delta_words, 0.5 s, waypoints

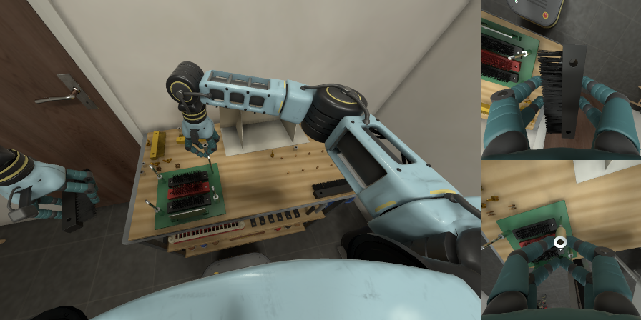R -115 404 328, -1 100 -1, 100 1 -4, 12, tips 18 -14 131, 19 13 131, -19 5 128, -19 -7 128. L -397 377 147, 0 100 0, -84 0 -54, 50, tips 19 33 131, 19 -33 131, -19 -33 131, -19 33 131. Base. Head -11 54. Camera 609, 0 81 58, 100 0 0

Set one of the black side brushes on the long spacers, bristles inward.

R left 1 down 12 away 3 tipaway 0 close 12t500508497i500487495m500495498r500504498 L right 0 close 15t500487498i500522495m500523494r500478495 B500500500
